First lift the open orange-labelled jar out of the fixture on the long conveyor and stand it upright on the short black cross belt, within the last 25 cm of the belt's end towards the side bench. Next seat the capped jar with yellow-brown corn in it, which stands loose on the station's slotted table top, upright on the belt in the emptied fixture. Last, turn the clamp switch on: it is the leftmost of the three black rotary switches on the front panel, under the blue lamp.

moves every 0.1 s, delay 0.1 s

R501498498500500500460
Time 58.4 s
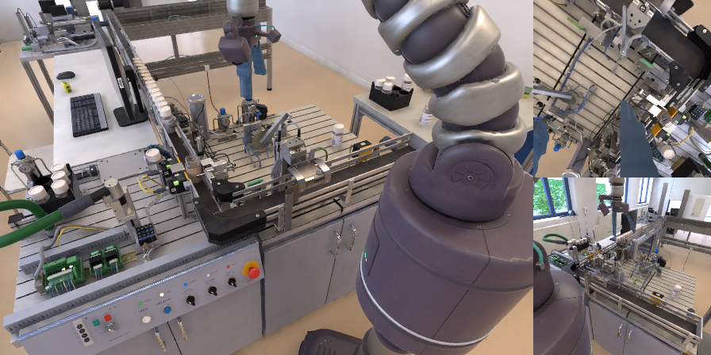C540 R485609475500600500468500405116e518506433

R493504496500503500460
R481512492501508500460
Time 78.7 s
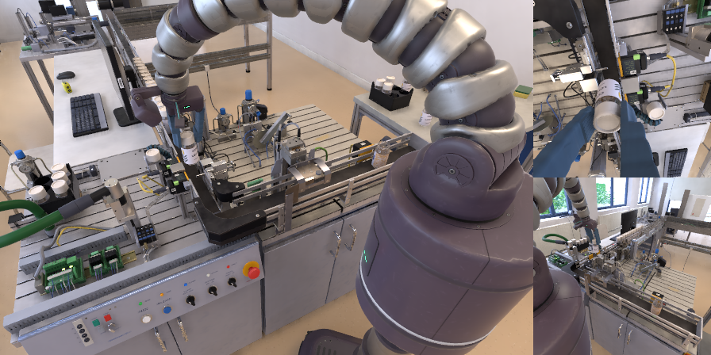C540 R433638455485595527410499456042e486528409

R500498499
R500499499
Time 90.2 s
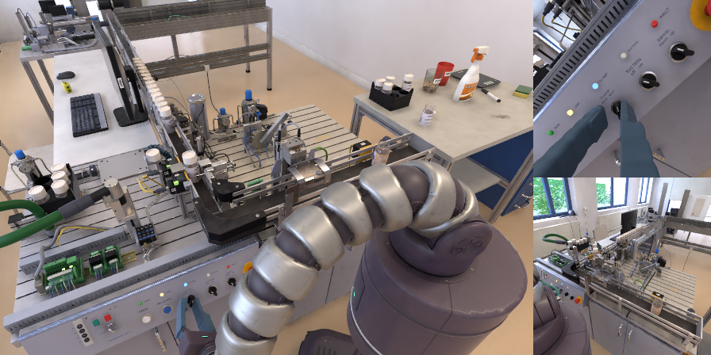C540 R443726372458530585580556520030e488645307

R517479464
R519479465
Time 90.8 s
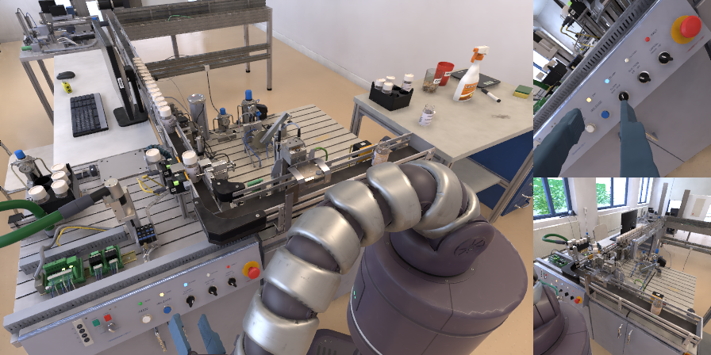C540 R452717355457531585580556520064e496635292

hold
hold
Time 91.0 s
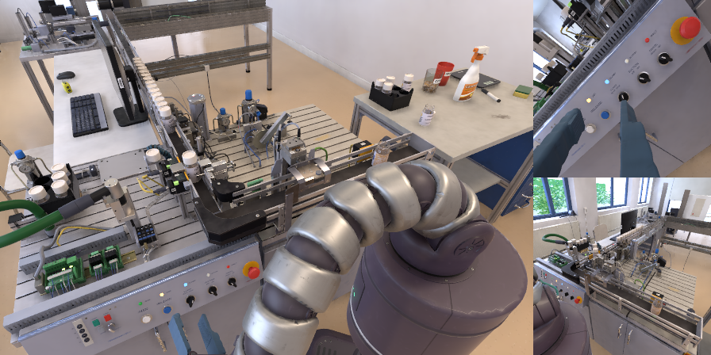C540 R452716355458531585581556520064e496635292

hold
hold
R500498500
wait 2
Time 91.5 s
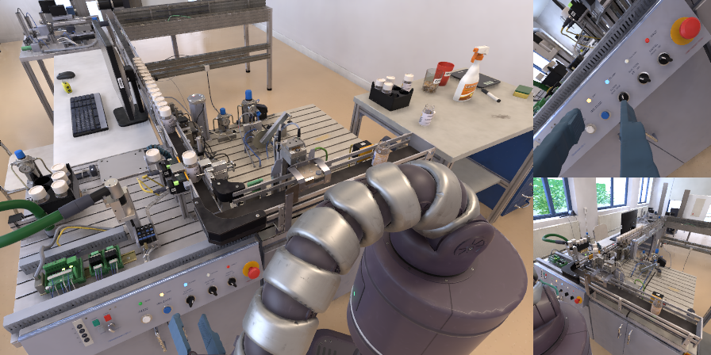C540 R451716355458530585581556520064e496635292

hold
hold
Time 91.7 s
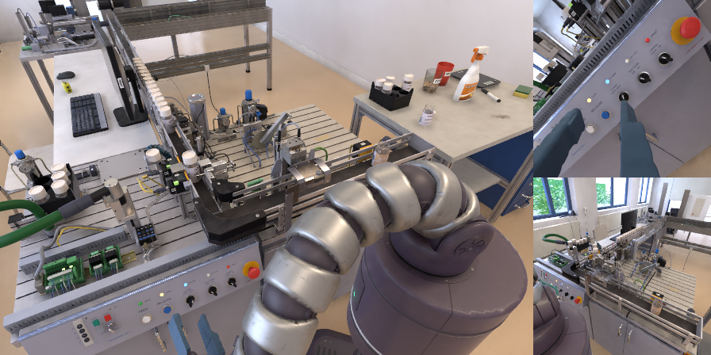C540 R451716355458530585581556520064e496635292

hold
hold
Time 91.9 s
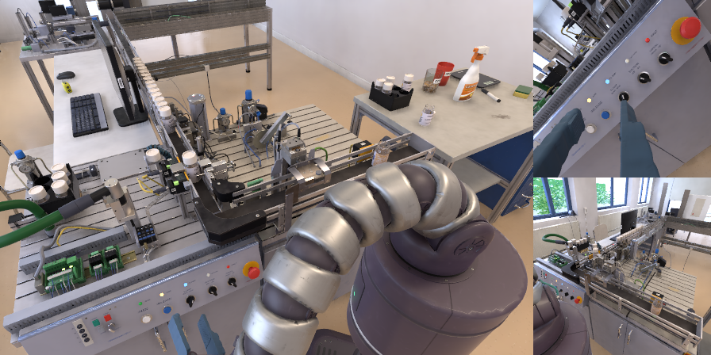C540 R451716355458530585581556520064e496635292

hold
hold
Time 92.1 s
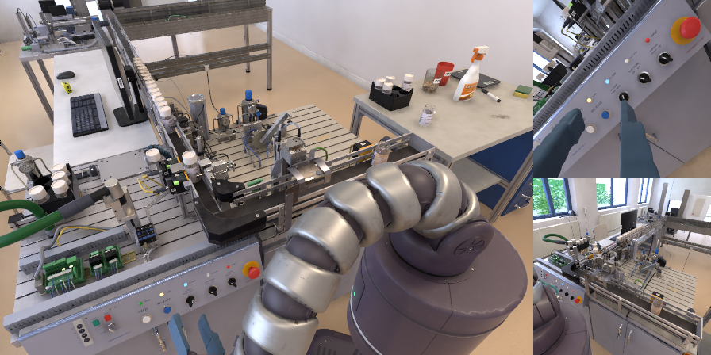C540 R451716355458530585581556520064e496635292

hold
hold
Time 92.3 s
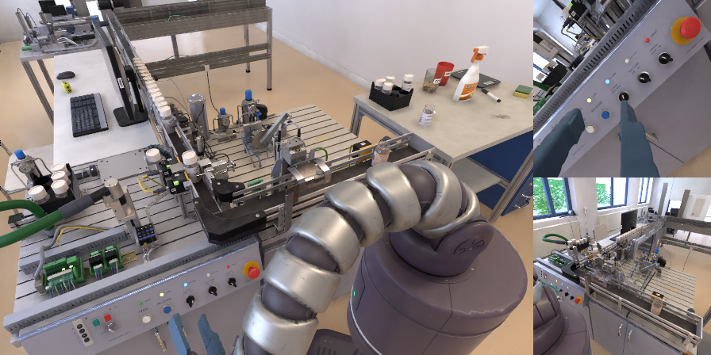C540 R451716355458530585581556520064e496635292

done
